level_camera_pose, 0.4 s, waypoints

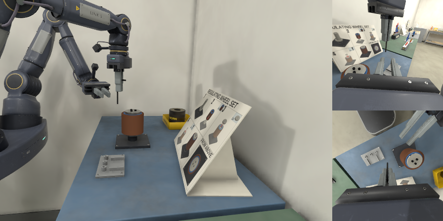R -173 98 763, 0 100 0, 14 0 99, 4. L -249 136 835, 62 17 -76, -77 -1 -63, 18. Base. Camera 363, 1 23 97, 100 -4 0
R457525441500600500514500599004 L438534459562517424423499437018 B500500500

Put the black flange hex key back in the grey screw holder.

R454527433500600500489500599000 L445534442560500420420500440018
